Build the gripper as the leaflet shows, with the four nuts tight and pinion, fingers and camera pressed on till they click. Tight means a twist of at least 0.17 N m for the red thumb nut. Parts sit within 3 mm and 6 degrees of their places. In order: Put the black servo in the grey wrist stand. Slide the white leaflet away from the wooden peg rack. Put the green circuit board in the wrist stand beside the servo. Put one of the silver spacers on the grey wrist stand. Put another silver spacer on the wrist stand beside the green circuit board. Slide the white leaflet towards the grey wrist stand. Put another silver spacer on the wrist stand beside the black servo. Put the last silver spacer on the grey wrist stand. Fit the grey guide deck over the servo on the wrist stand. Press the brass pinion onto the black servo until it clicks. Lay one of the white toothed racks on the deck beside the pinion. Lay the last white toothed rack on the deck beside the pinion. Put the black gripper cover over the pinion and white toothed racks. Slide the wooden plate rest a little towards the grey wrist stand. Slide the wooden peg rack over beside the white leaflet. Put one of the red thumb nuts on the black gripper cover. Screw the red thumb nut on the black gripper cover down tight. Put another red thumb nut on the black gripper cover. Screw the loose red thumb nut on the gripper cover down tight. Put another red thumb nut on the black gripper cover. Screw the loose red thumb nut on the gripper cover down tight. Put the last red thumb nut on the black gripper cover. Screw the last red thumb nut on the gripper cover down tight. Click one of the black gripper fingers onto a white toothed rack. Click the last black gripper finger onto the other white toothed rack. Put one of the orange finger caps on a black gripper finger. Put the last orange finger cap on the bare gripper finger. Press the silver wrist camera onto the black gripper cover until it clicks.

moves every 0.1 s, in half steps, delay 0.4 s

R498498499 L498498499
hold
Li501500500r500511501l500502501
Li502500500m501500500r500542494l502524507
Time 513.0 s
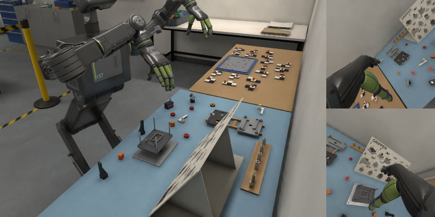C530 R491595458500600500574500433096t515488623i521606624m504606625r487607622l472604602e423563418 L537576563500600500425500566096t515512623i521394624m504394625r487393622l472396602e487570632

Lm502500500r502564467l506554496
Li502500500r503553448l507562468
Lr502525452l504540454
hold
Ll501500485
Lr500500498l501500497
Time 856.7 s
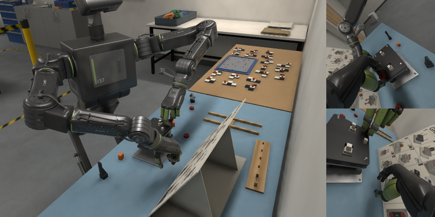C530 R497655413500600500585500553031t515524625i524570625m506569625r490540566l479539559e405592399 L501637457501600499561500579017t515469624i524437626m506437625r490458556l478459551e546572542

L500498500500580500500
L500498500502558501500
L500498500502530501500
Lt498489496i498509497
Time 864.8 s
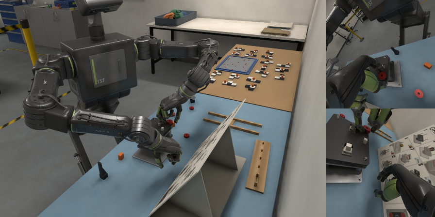C530 R497655413500600500585500553031t515524625i524570625m506569625r490540566l479539559e405592399 L501637457500600499600500500030t515475625i524430626m506430626r490459562l479461557e545585524

L499494504500408500500e506470567
L497494503497416501500e500464552
L496496501497422501500
L496498501500426500500
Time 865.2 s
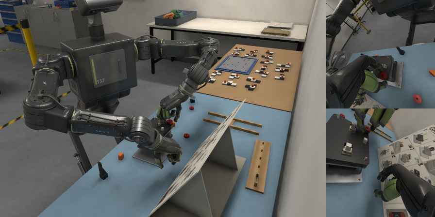C530 R497655413500600500585500553031t515524625i524570625m506569625r490540566l479539559e405591399 L501637457501600500594499535029t515476625i524431626m506431626r490460566l479461559e547583535

L496498501500430500500
L496498501500430500500e500500500
L497498501500428500500
L497498501500422500500
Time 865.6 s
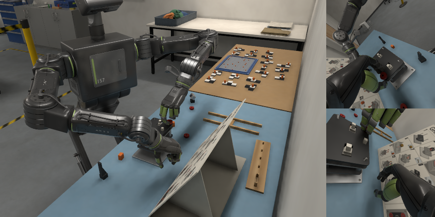C530 R497655413500600500585500553031t515524625i524570625m506569625r490540566l479539559e405592399 L501636457501600499555500583029t515476625i524431626m506431626r490460566l479461559e547576544

L496496499498418499500
L496498499500408500500
L496498499500400500500
L496498499500396500500e470488382
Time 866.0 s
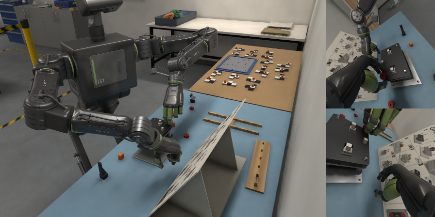C530 R497655413500600500585500553031t515524625i524570625m506569625r490540566l479539559e405592399 L501636458501600500505500600029t515476625i524431626m506431626r490460566l479461559e547576541

L496500499501396498500
L496500499503396499500e446470386
L496504501503400499500t500494500i500507500m500506500e436436404
L497502501501416498500e444444432
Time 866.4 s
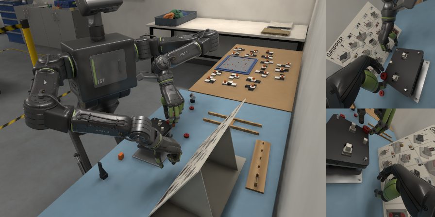C530 R497655413500600500585500553031t515524625i524570625m506569625r490540566l479539559e405592399 L500636457500600499439500579029t515476625i524431626m506431626r490460566l479461559e543575521

L499502502501438498500t500494500i500507500m500506500
L499504502502468501500t500495499i500502499m500501499
L499504504502490501500t500498499i500503499m500503499
Lt501491498i499506498m500506498r500500498l500499499
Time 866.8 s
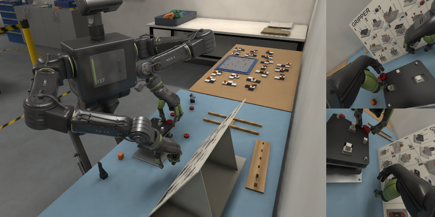C530 R497655413500600500585500553031t515524625i524570625m506569625r490540566l479539559e405592399 L500637457500600499401501516024t515473625i524434626m506434626r490460566l479461559e532565502

L499500502502506501500t501485495i498510497m500509497r500500497l500500498
L499500502502526501500t502481494i498511497m500510496l501500497
L499500504500552500500r500500497l501500497
L499500504500578500500r500500497e529486553
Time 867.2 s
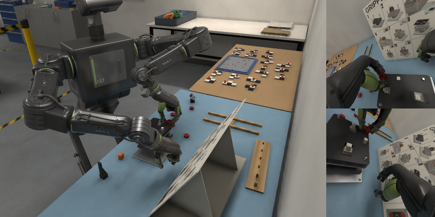C530 R497655413500600500585500553031t515524625i524570625m506569625r490540566l479539559e405592399 L500637457501600499400501494019t515470624i524437626m506436626r490460566l479461559e530566499

L499500504500596500500l500500498
L499500504500602500500r500500497l500500498e546502594
L501500504500602500500
L501500504500604500500r500499497l500499498e539512617
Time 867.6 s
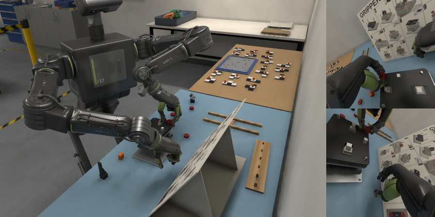C530 R497655413500600500585500553031t515524625i524570625m506569625r490540566l479539559e405592399 L500637457501600500403501522016t516469624i524438626m507437625r490460563l479461556e534564506

L501500503500602500500
L501500504499590502500
L501500504501580503500t500483494m499508497r500499498l500499499e505500558
L499500502502572501500
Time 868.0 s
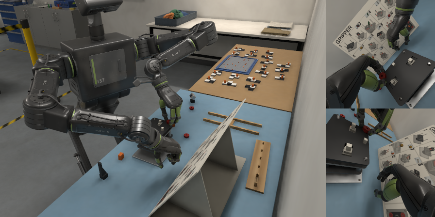C530 R497655413500600500585500553031t515524625i524570625m506569625r490540566l479539559e405592399 L500637457501600500445501584016t516469624i524438626m507437625r490460560l479461554e543565528

L499500502500564500500
L501500503499560502500t499483495i498512496r499499499l500499499
L502500501499560502500e508530502
L500500500500564500500e514558496
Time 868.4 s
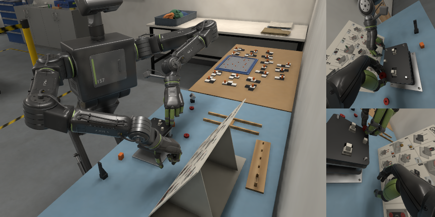C530 R497655413500600500585500553031t515524625i524570625m506569625r490540566l479539559e405592399 L500637457501600500509500600016t517468624i524437626m506437625r490459557l479459552e544565541

L500500500502568501500e515576486
L499500502502572501500t496483494r500499499e509568471
L499500502502584501500
L500500500502596501500
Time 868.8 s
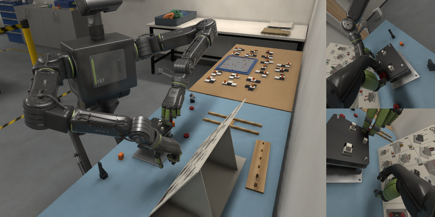C530 R497655413500600500585500553031t515524625i524570625m506569625r490540566l479539559e405592399 L501637457501600499553501585016t518469624i524437626m506438625r490458556l478458551e546571542

L501498498502586501500t493485494
L501498498502566501500
L499498502502540501500e491500462
L499498504
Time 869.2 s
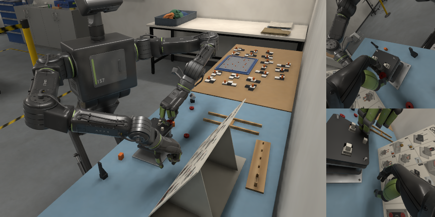C530 R497655413500600500585500553031t515524625i524570625m506569625r490540566l479539559e405592399 L501638457501600499591500541015t520467624i524437626m505437625r490457556l478458551e547582532

hold
Lt493484495m501506498
Lt494487496i498511497m501505498
Lt498495499i499504499m500502499
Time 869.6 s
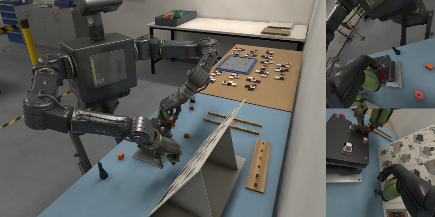C530 R497655413500600500585500553031t515524625i524570625m506569625r490540566l479539559e405591399 L501638457500600499600500501016t518468624i524436626m505439625r490457556l478458551e545583524

Lt501501500i500499500m500499500
Lt501503500i500497500m500497500
Lt500505500i500495500m500495500
hold
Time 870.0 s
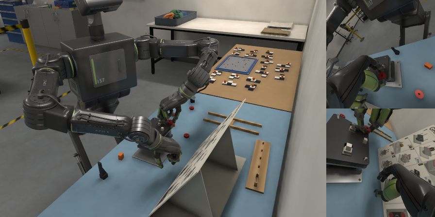C530 R497655413500600500585500553031t515524625i524570625m506569625r490540566l479539559e405591399 L501638457500600499600500501017t518469624i524436626m505438625r490457556l478458551e545583524

Lt500502500
hold
Lt498500500i500499499m500499500r500502504l500502504
L498496499t498501500i500500499m501499500r500501503l500501503
L498496499500498500500t497501500r500502507l501502506
